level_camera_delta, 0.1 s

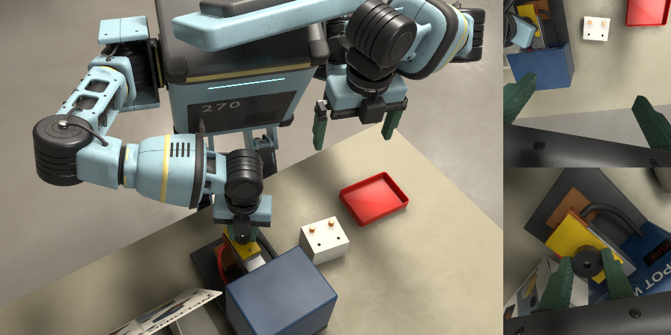R -1 919 539, 0 100 0, 100 0 -7, 32. L 180 623 555, 0 100 0, 98 0 21, 110. Base. Camera 1091, 1 79 62, 100 -2 0

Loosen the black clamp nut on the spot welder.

R499498500500446500468 L500501500500500500500
